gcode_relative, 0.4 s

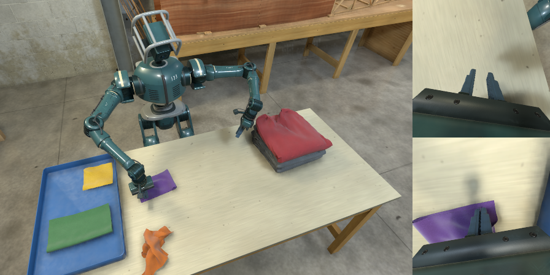R 554 -233 822, 0 4 -100, 10 -99 -4, 2. L 384 356 927, 0 -42 -91, -87 45 -21, 26. Base. Camera 1324 -170 1938, -67 24 -70, 33 94 0

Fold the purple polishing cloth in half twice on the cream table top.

T1 G91 G1 X4.6 Y-4.2 Z12.0 A0.0 B0.0 C0.0 S0.0
